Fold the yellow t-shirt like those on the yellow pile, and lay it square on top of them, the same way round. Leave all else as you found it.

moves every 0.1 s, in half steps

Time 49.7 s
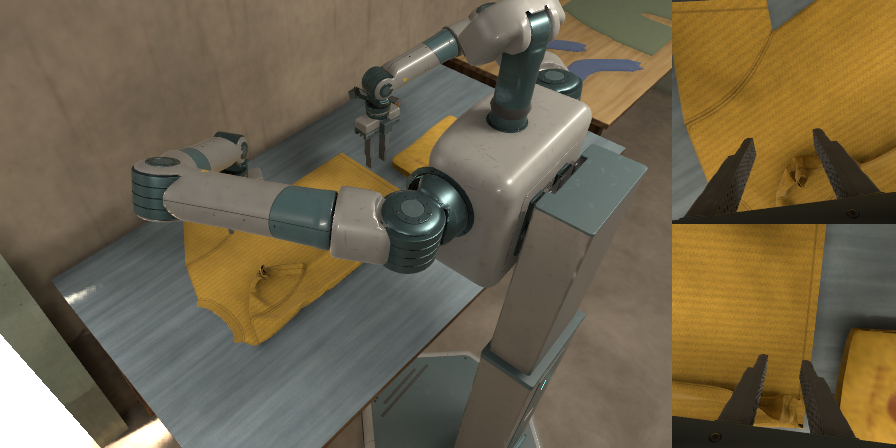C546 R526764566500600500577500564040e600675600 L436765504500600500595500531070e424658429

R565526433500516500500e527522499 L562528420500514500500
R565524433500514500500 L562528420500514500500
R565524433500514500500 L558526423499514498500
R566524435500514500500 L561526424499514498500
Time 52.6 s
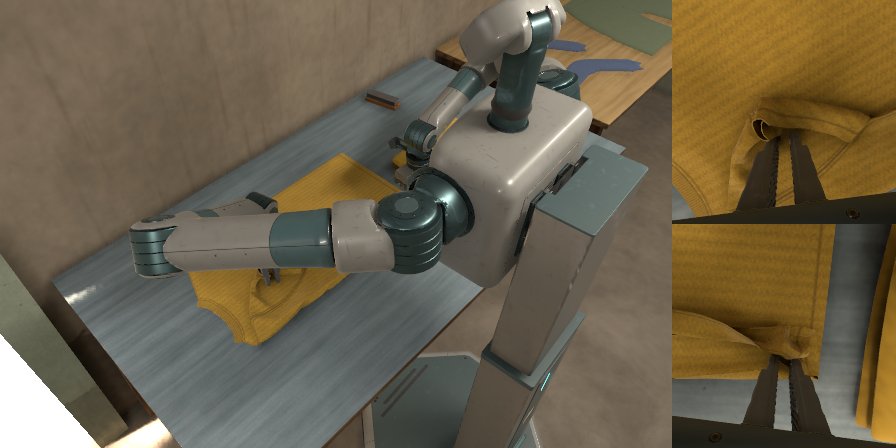C546 R551788543500600500577500564014e610692597 L452789479500600499592501539014e423677413

R478500526 L482496527
R478500526 L482496527
R477500525 L482498527e502496524
R476500525 L482498527e503496526
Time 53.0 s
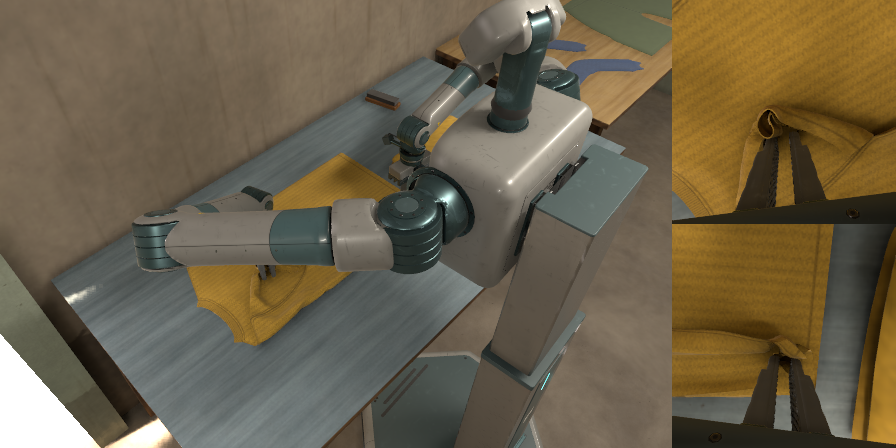C546 R547788548501600500577500564014e609691597 L448789484500600499592501539014e423676417

R476500525 L482500527e503496526
R477502525 L482500527
R479500524 L483500529
R479500524 L483498529
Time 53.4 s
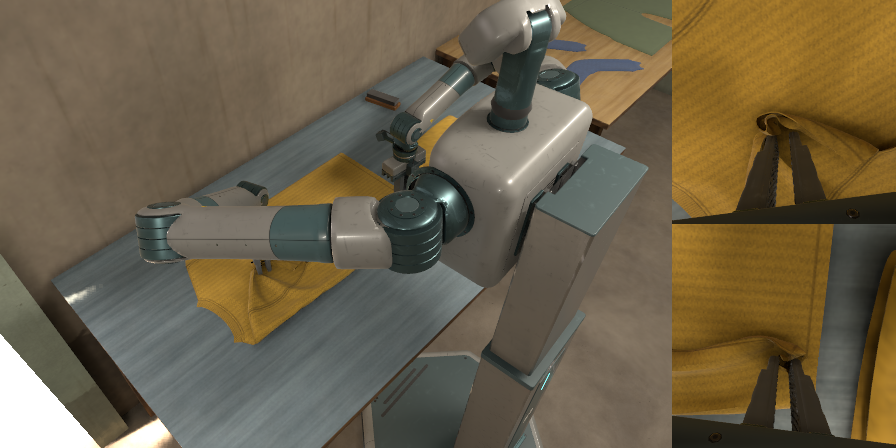C546 R543789553501600500577500564014e608690598 L445789489500600499592501539014e423676421

R479498524 L483498529
R477498525 L482498527
R477498523 L482500527
R477498523e484490502 L483500529
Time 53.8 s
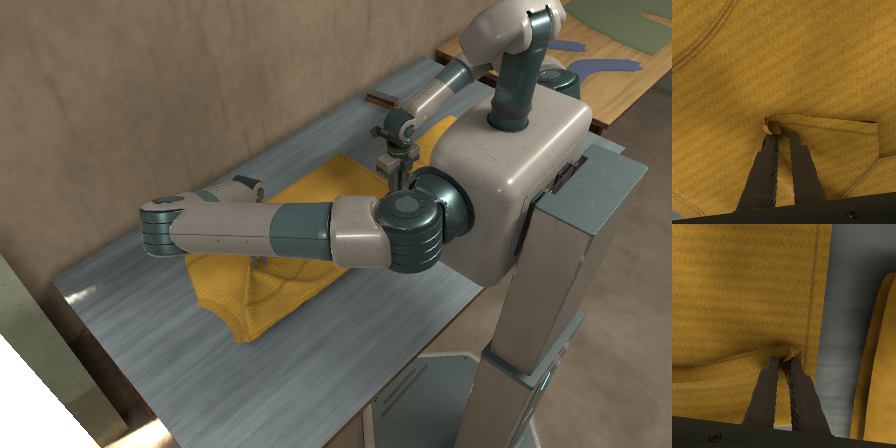C546 R539789557501600499577500564014e606689598 L442789495500600499592501539014e424677425

R477500523e482490503 L483498529
R477500525 L484498527
R486500516 L490498517
L494498508
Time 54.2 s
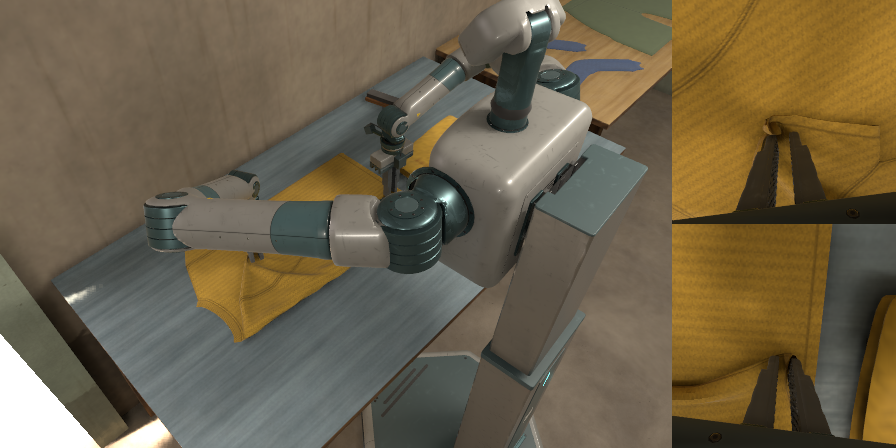C546 R535789561501600500577500564014e604687598 L439789500500600499592501539014e425677428

L498498501
hold
hold
R499500498500500500486 L501500498500500500493
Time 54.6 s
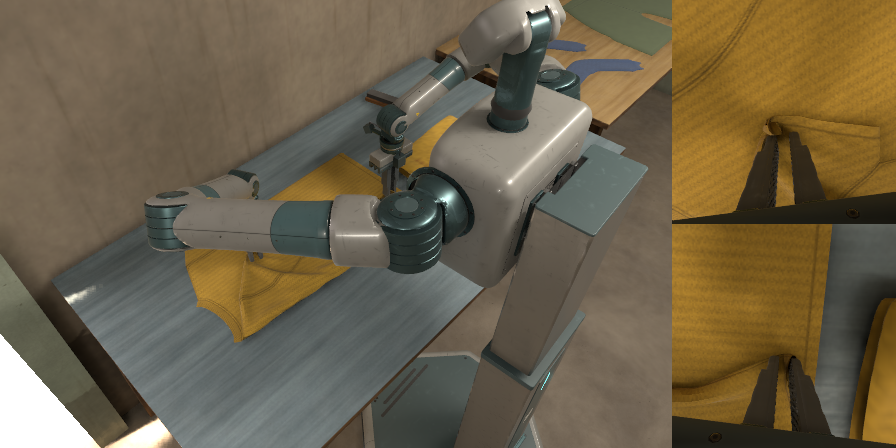C546 R535789562500600500577500564014e603687598 L439789500500600500592501539014e425677428

R501502498 L501502498500500500493
R501502498 L501504498
R502502499 L502504499502500499495
hold
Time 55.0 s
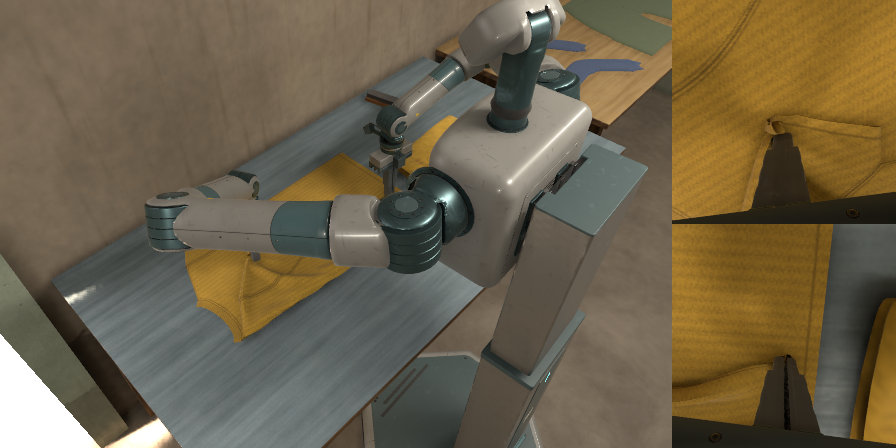C546 R535790562500600499577500564002e603688598 L439790500500600500592500539000e425678428

hold
L501498498
hold
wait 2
L501490498500500500540
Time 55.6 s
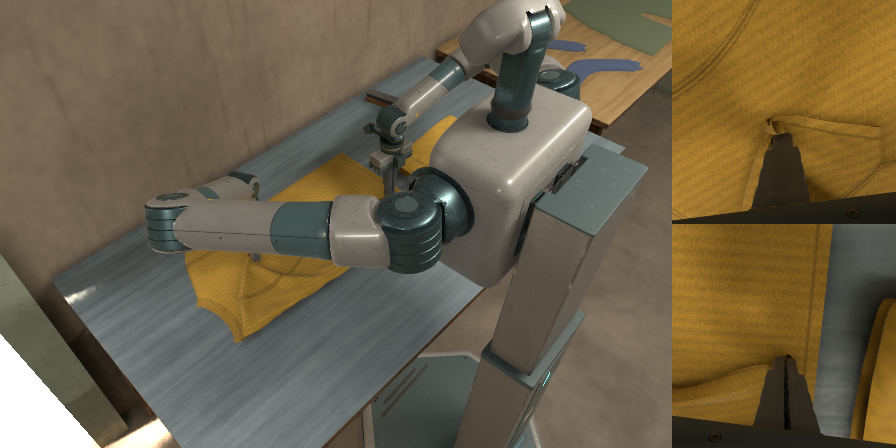C546 R535790562500600499577500564002e603688598 L439790500500600500592500539000e425678428

L501482498
L501472498
L501466496e498478499
L502464491e497476495
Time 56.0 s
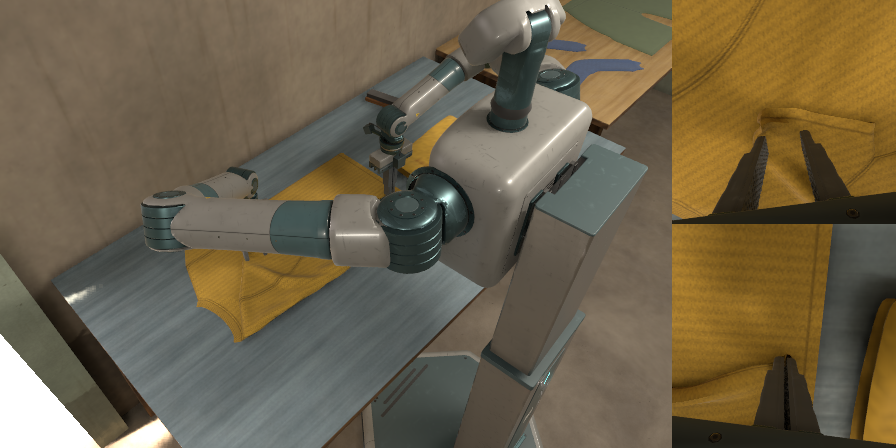C546 R535790562500600499577500564002e603688598 L439785499500600500592500539040e424676427

L502464485e495476489
L502472483
L502478483
L501486489
